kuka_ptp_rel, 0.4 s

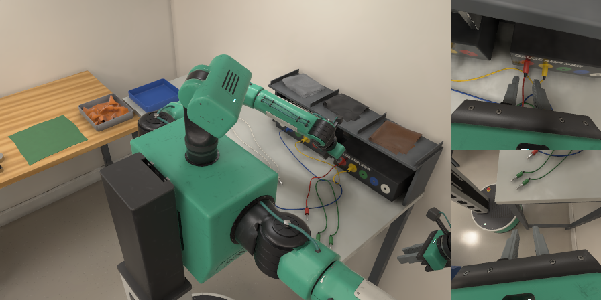R joints 84 86 -91 111 123 -76 -81, 444 -392 984, -10 59 -80, 99 15 -1, 26. L joints 85 21 -97 97 50 -74 82, 677 23 936, 56 -1 -83, -2 -100 0, 26. Torso joints 642. Base. Camera -343 -571 1891, 49 59 -64, 77 -64 0

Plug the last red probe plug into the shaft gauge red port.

L: PTP_REL {A1 0.04, A2 3.86, A3 -0.18, A4 5.76, A5 -0.11, A6 5.40, A7 -7.77}
